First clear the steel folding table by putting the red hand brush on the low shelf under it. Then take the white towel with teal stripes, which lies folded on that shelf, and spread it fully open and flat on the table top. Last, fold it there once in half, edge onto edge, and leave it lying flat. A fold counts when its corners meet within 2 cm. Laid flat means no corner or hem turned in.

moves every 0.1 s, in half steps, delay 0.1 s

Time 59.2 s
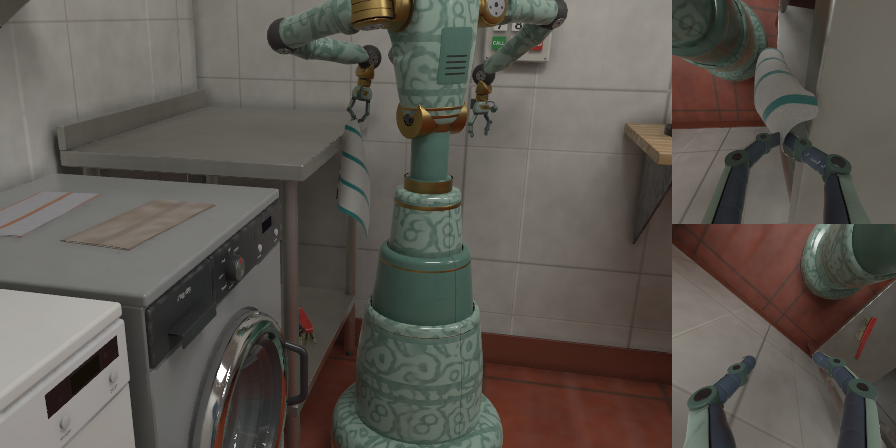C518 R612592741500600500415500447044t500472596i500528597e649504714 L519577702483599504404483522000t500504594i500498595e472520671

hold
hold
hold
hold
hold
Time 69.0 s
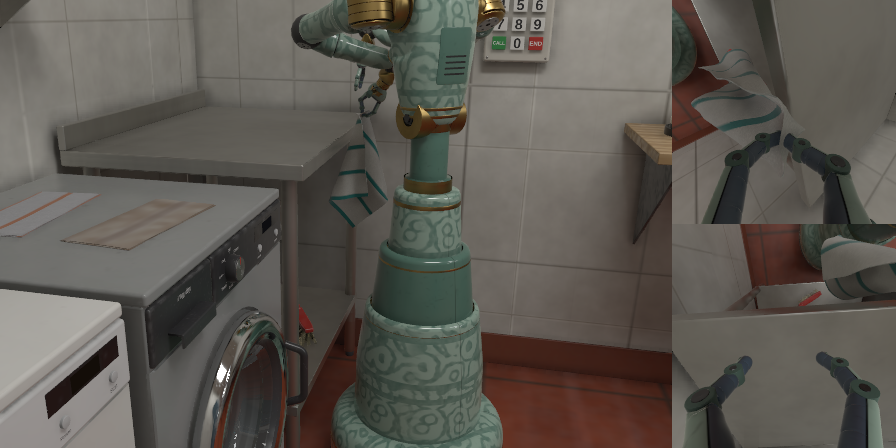C518 R521559753483599503477500403050t500469596i500530597e586534733 L523572708450581531431441541000t500503593i500497596e487517685

hold
hold
hold
hold
hold
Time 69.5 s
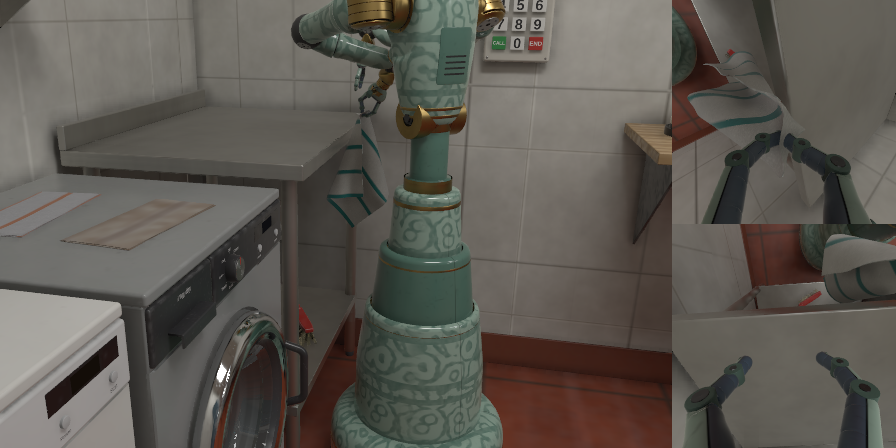C518 R521559753483599503477500403050t500469596i500530597e586534733 L523572708450581531431441541000t500503593i500497596e487517685

hold
hold
hold
hold
hold
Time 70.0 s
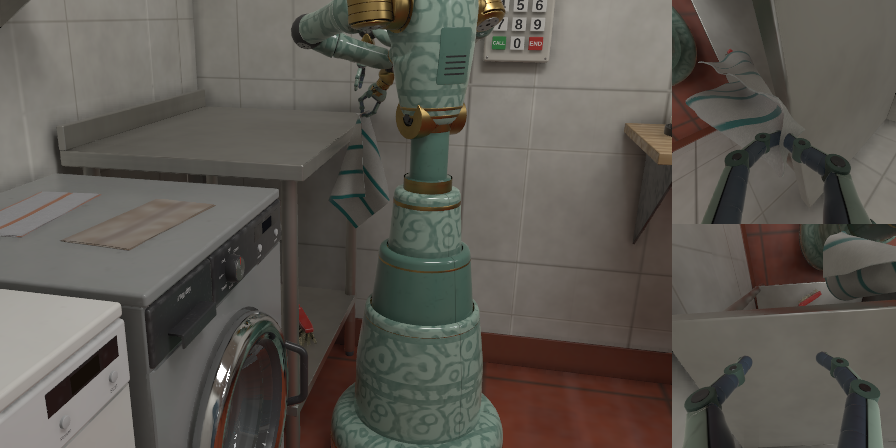C518 R521559753483599503477500403050t500469596i500530597e586534733 L523572708450581531431441541000t500503593i500497596e487517685

hold
hold
hold
hold
hold
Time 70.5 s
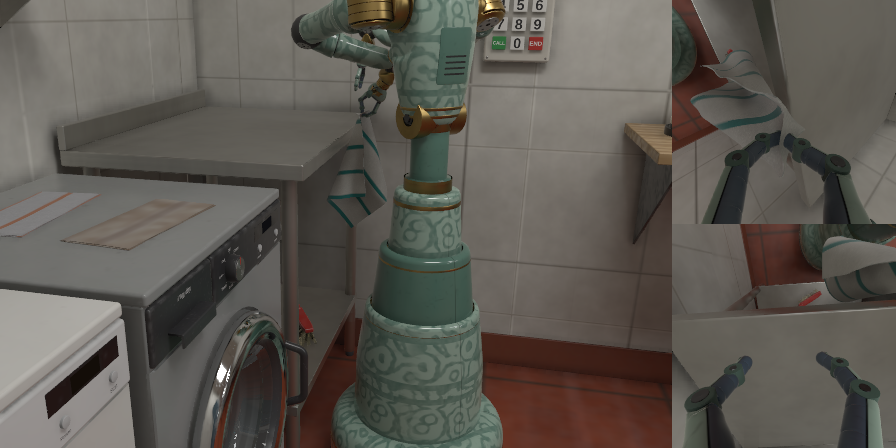C518 R521559753483599503477500403050t500469596i500530597e586534733 L523572708450581531431441541000t500503593i500497596e487517685

hold
hold
hold
hold
hold
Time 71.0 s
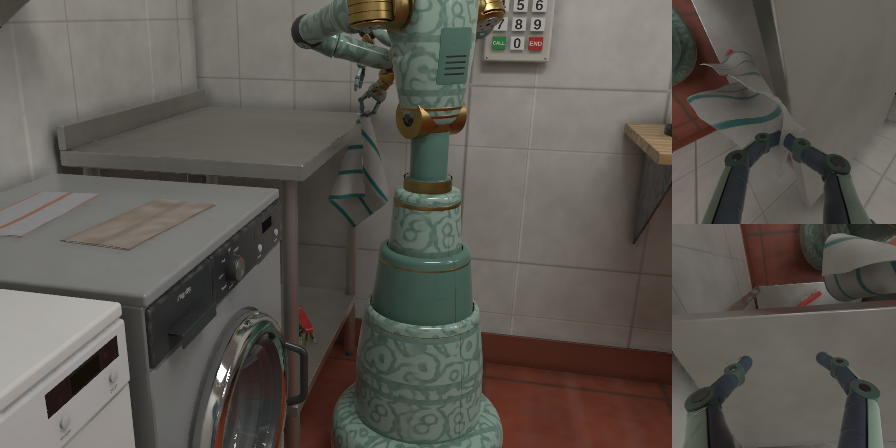C518 R521559753483599503477500403050t500469596i500530597e586534733 L523572708450581531431441541000t500503593i500497596e487517685

hold
hold
hold
hold
hold
